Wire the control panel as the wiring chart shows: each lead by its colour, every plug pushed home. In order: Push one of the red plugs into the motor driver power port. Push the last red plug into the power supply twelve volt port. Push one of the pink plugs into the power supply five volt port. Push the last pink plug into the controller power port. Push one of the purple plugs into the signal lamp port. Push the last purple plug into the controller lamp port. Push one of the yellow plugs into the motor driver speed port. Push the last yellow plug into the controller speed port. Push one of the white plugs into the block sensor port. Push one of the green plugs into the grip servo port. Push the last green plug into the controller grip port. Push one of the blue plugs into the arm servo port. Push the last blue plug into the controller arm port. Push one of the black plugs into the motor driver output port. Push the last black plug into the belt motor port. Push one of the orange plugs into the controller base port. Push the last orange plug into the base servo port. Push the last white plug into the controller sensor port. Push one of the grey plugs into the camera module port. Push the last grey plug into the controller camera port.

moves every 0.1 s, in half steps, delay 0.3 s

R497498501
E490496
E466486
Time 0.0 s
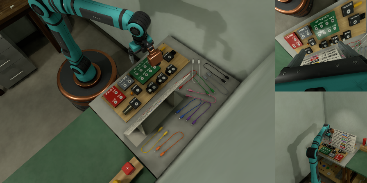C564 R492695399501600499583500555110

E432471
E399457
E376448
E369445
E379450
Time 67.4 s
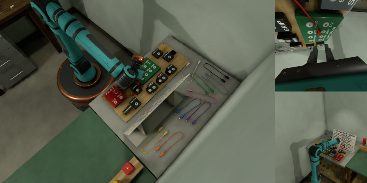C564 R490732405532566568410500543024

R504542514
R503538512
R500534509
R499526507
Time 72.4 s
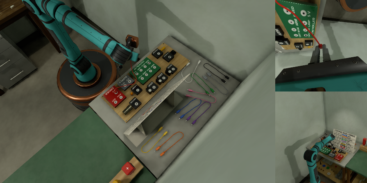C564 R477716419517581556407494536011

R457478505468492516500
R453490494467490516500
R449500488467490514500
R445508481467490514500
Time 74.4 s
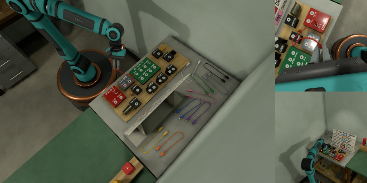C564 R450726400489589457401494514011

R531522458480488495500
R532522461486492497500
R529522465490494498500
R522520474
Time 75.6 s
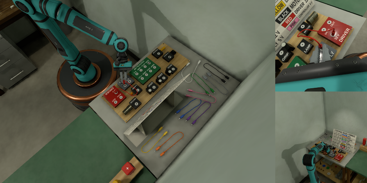C564 R461740383499575434400499501011

hold
hold
R498502500500500498500
R498508500
R498512500
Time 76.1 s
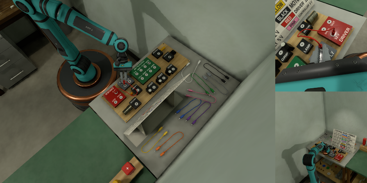C564 R461740384499575434400499500011

R500512502
R500508502
R498506502
R498504500
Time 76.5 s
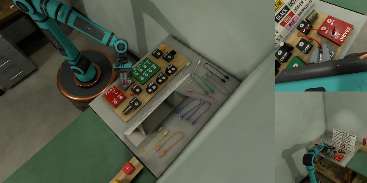C564 R461742383500575434400500500011

R498504500
hold
R498502500
R498502500
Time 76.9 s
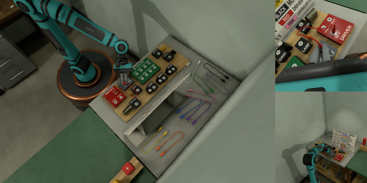C564 R461743384500575434400500500011

hold
hold
hold
hold
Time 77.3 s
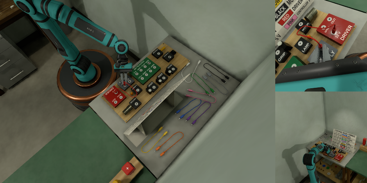C564 R461744383500575434400500500011

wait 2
R498502500
R498504500
R498506500
R498506502
R498508502
R498508502
R498510500
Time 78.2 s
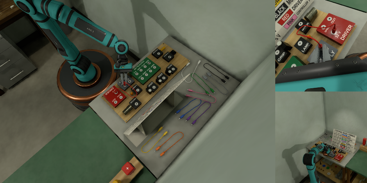C564 R461744383500575434400500500011

R498510500
R498512500
hold
hold
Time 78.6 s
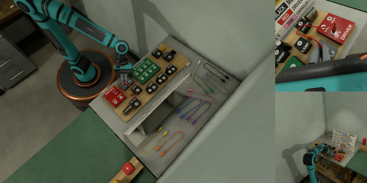C564 R461745383500574433400500500011

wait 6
R498504502
R498502502
R498500502
R498498502
hold
hold
hold
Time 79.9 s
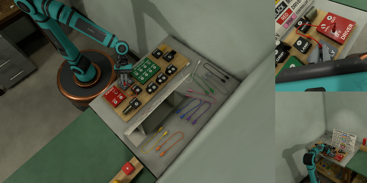C564 R461746383500574433400500500011

hold
hold
hold
hold
R500496502
R498496500
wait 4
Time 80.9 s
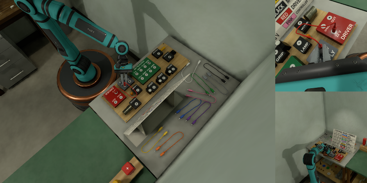C564 R461746383499575434400500501011

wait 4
R500496500500500500515
R500496500500500500513
hold
R498500502
hold
